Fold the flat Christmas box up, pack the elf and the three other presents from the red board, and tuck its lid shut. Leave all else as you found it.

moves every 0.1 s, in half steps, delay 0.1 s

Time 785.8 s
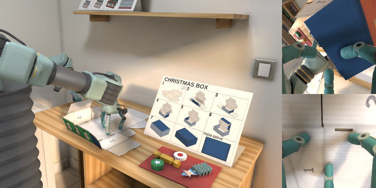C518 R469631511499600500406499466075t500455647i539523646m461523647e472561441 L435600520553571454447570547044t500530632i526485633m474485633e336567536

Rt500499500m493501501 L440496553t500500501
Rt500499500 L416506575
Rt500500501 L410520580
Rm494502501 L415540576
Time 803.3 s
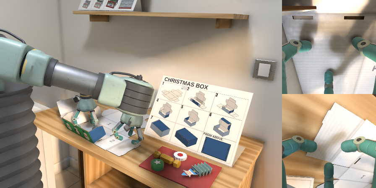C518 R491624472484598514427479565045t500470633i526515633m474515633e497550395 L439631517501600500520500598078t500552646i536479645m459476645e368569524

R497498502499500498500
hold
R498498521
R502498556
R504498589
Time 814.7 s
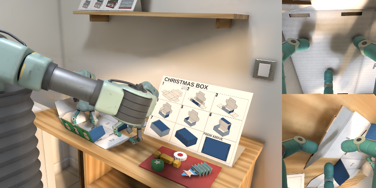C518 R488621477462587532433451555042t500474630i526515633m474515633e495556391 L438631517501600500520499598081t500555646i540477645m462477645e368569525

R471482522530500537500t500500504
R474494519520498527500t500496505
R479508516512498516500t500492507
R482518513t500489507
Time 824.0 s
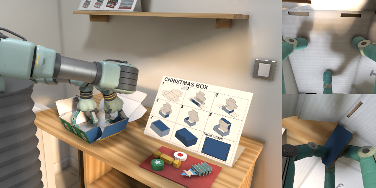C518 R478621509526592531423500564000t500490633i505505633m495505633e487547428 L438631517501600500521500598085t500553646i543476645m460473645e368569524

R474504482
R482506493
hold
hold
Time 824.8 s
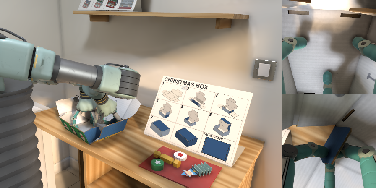C518 R474620504536586538428499570000t500490632i505505633m495505633e488550425 L438631517501600500521500598086t500553646i544475645m459473645e368569524

R471516472504502495500
R474520472504500495500
R475524474504500495500
R479526476505500494500
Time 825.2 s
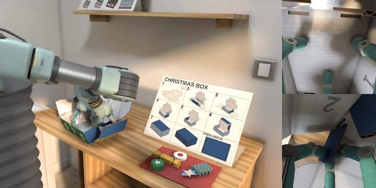C518 R470621501539583540429500570000t500490632i505505633m495505633e488551424 L438631517501600500521500598086t500553646i544475645m459473645e368569524

R484522482
hold
hold
hold
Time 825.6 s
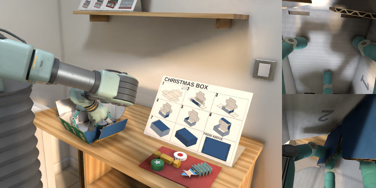C518 R469622499542580543429499570000t500490632i505505633m495505633e488555423 L438631517501600500521500598086t500554646i544476645m459473645e368569524

L492476499t500493500i495502501m503505501
L492432499502496499500t500482499i483509500m511510500
L492400499504482492500t500471495i471516493m526517494
L488394497505466484500t500473493i468518489m528517491
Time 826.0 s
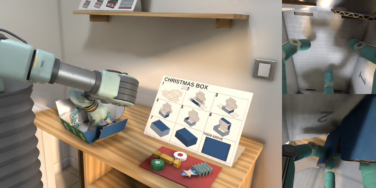C518 R468623498541580543429499570000t500490632i505505633m495505632e488555423 L438626517501600500519499598064t500541646i534481646m465480646e368567526

L470416493506448478500t500504502i506496502m496498502e452470539
L452438489508438474500t500512504i515491506m488493505
L435460484507434472500t500512504
L427474482508432471500
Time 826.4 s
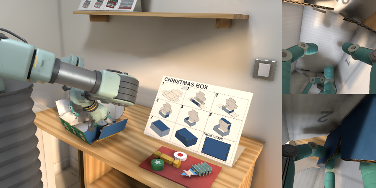C518 R468623498541580543429499570000t500490632i505505633m495505632e488554422 L433612516513599507489494599053t500536646i529483646m470483646e361560533

L423482480508432471500
L424484479508432471500
L423486478507432470500e444510509
L424494479507434472500e451518504
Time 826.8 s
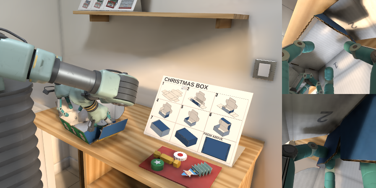C518 R468623498541580543429499570000t500490632i505505633m495505632e488554422 L420608513525595520450495587058t500538647i532481646m468482646e348560538

L435530484504454479500
L452564489503474490500
L478560501
L502530513500498500500
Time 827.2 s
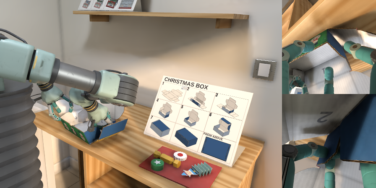C518 R468623498541580543429499570000t500490632i505505633m495505632e488555422 L410614511529591529430500571058t500538647i532481646m468482646e339566537

L518500521
L525490524
L526488525
L526488525
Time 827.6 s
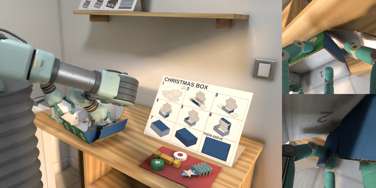C518 R468623498541580543429499570000t500490632i505505633m495505632e488555422 L413616515529591529430500571059t500538647i533481646m468482646e338567536

L518492517
L508494507
L498492494
L489480488499498498500
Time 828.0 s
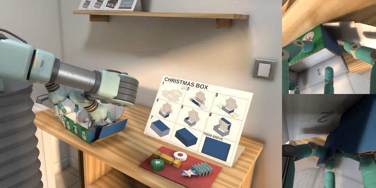C518 R468623498541580543429499570000t500490632i505505633m495505632e488555422 L415615517529591529430500571059t500538647i534482647m468482646e339566537

L482448489492492499500
L476416498480484497500
L470406513462470493500
L462418529446456488500
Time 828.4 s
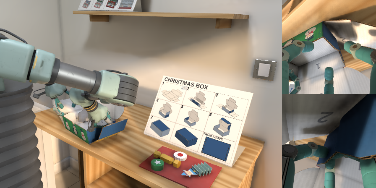C518 R468623498541580543429499570000t500490632i505505633m495505632e488555422 L412604516529593523424508565059t500538647i533481646m468482646e337558541

L450442543435446486500
L441462552432444486500
L436478558432444486500
L436486561434444485500e367498480
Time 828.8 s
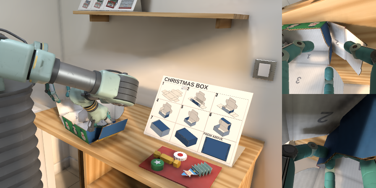C518 R468623498541580543429499570000t500490632i505505633m495505632e488555422 L404596522532595499411531535059t500538647i533481646m468482646e322553543

L436490561434444485500
L436494561434444485500
L439508558434444485500
L444524555434444485500
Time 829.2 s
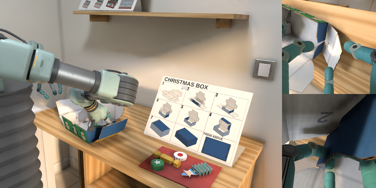C518 R468623498541580543429499570000t500490632i505505633m495505632e488555422 L393595532545586475411543489059t500538647i533481646m468482646e300551539

L456548545434444485500
L470566537434444485500
L483584528439448486500
L490588523446456488500
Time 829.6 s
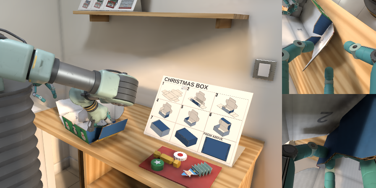C518 R468623498542580543429499570000t500490632i505505633m495505632e488555422 L386603540562568462426537445059t500538647i533481646m468482646e287553533

L494566512465470494500
L496534505
hold
hold
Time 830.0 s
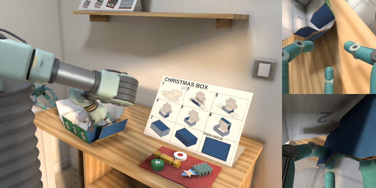C518 R468623498541580543429499570000t500490632i505505633m495505632e488555422 L386613542572558461438527426059t500538647i533481646m468482646e286561529

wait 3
L503498498
L504498499
hold
hold
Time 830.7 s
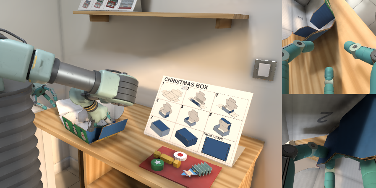C518 R468623498541580543429499570000t500490632i505505633m495505632e488555422 L386613542571558461438527427059t500538647i533481646m468482646e286561529

hold
L506514491
L511532484
L516546478
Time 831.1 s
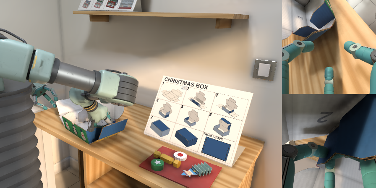C518 R468623498541580543429499570000t500490632i505505633m495505632e488555422 L386614542571558461438527427059t500538647i533481646m468482646e286561529

L521542474
L532522466498500497500
L542498456495502494500
L550482447494502492500
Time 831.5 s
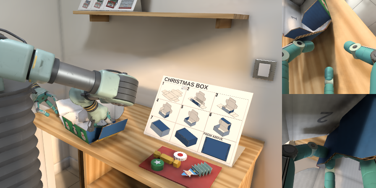C518 R468623498541580543429499570000t500490632i505505633m495505632e488555422 L390621537572557460438527426059t500538647i533481646m468482646e289566528

L554474445494504492500
L555474444492504493500
L555474446492504493500
L550480447492504493500
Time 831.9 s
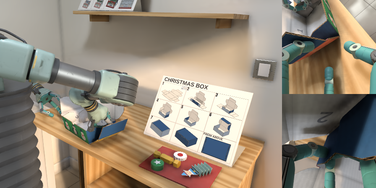C518 R468623498541580543429499570000t500490632i505505633m495505632e488555422 L401616527574551456437526427058t500538647i532481646m468482646e294570528

L547486450495504494500
L544488452496502495500
L544490455
L534496462506496508500i502500501
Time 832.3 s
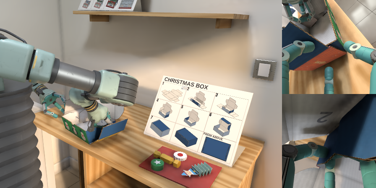C518 R468623498541580543429499570000t500490632i505505633m495505632e488555422 L408614519574548453437526427058t500538647i532481646m468482646e298573527

L524504469517492520500
L518506477526486525500
L516504481528484527500
L518502487524486522500
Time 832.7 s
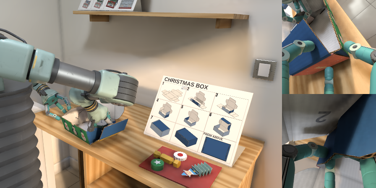C518 R468623498542580543429499570000t500490632i505505633m495505632e488555422 L412616515570561464439528426059t500538647i533482647m468482646e301569531

L519498496518490517500
L520498503512492513500
L518498507511494512500i500499500
L518498507511494512500
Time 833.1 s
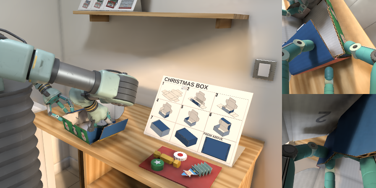C518 R468623498541580543429499570000t500490632i505505633m495505632e488555423 L414616515567569473440529425060t500538647i534482647m468482646e304569533

L518496507511494512500t500499500
Li498499500
L508498501
Li498499500
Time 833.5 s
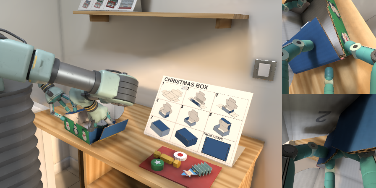C518 R468623498541580543429499570000t500490632i505505633m495505632e488555423 L417615517564574479441530425060t500539647i534481647m468482646e309568534

R499510496 Li498499500
Lt500498499i498499500
L502500499502498503500i497499500
L505504496502494513500t500497499
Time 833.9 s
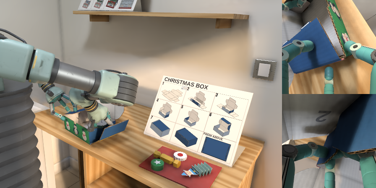C518 R468623498541580543429499570000t500490632i505505633m495505632e488555422 L417615517564574479441530425060t500539646i533481647m468482646e309568534

L506506495504488525500t500497500
L508508494505486534500t500496499i495503499m504502499
L509508496506486538500t500495499i493505498m507504498
L511510494507490540500m506504499
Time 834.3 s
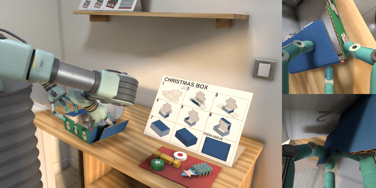C518 R468623498541580543429499570000t500490632i505505633m495505632e488555422 L417617516552584485442522422054t500536646i532482646m471483645e317567536

L512510496508492541500
L509510498510492543500i495502499
L507510500510490543500t500500501i498500500m499499500
L506512501511490544500t500501501i501498501m498498501
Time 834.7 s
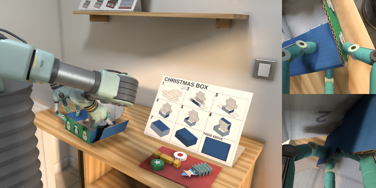C518 R468623498541580543429499570000t500490632i505505633m495505632e488555422 L418619516534593491442513420049t500534645i529485645m474485645e328564539

L506512501511490544500t500502500m497498501
L506512501511492544500m497498501
L504510499511494544500t500501500i501498501
L501510502510496540500m498499500
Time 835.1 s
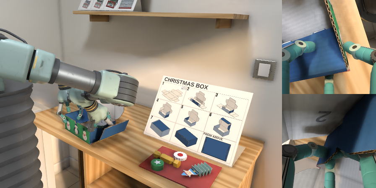C518 R468623498541580543429499570000t500490632i505505633m495505632e488555422 L419621517510599498444504417054t500537646i531483646m471483646e344558540

L498508504506496535500t500501500
L495508506504494532500i500499500
L495506506504494529500
L496504505i500499500m499499500
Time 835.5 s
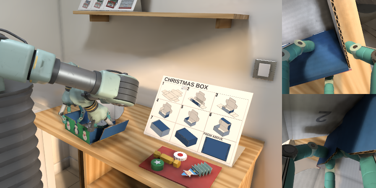C518 R468623498541580543429499570000t500490632i505505633m495505632e488555423 L418623518489599501446495416057t500538646i533483646m469482646e357553538

L498500501503498510500t500498500i496501500m502501500
L498500501t500495500i493502499m505503499
Lt500495499
hold
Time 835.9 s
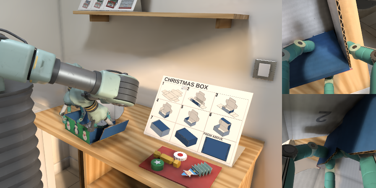C518 R468623498541580543429499570000t500490632i505505633m495505632e488555422 L418623518482598503448493415053t500536646i532483646m472484646e362551537

Lt500499499i497501499m500500501
L497498500500502500500t500501501i499499500m497498501
L492500503496514495500t500502501i500499500
L488502507494528489500i501499500m497498500
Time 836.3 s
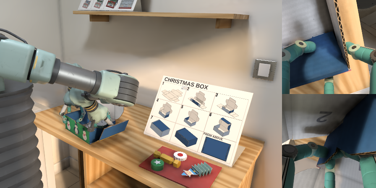C518 R468623498541580543429499570000t500490632i505505633m495505632e488555422 L418623518483599503446493416053t500536646i531483646m472484646e361551537

L482502509492538483500t500502500i502498500m496498500
L482502509494542482500t500501500
L482502509496542481500i500499501
L484502509497540482500i498500500
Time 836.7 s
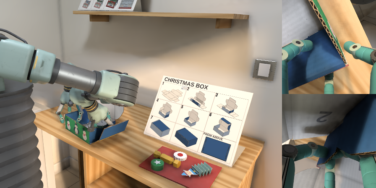C518 R468623498541580543429499570000t500490632i505505633m495505632e488555422 L415624520494600502427496431061t500537647i536480647m468482646e352555539

L490500510501542484500i496501500
L496496511506542485500
L500494513513544488500i494503499
L502492513516544488500i494504499
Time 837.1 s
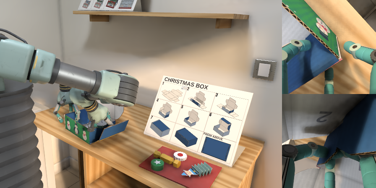C518 R468623498541580543429499570000t500490632i505505633m495505632e488555422 L414624521503600503414504449062t500537647i536478647m468482646e346557539

L504490515517546490500i493504499
L505488514518544491500i492505499
L505488514520540490500
L506488511522536489500
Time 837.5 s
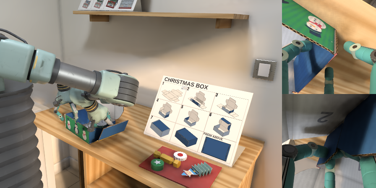C518 R468623498541581543429499570000t500490632i505505633m495505632e488555422 L416622524511599512404513474060t500537647i534480647m468482646e343558540

L506490508523534490500i494505498
L505488506523534490500i494505498
L505488506526532491500e486514495
L506488508526532491500
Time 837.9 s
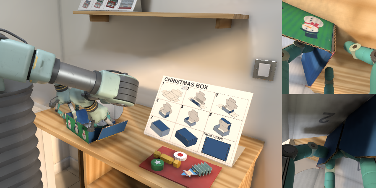C518 R468623498541581543429499570000t500490632i505505633m495505632e488555422 L417621526521595522402522499058t500537647i531481646m468482646e340560539

L506486505527532492500
L506486505527532492500
L508486504525530494500i497503499
L508488504526528495500i498503499
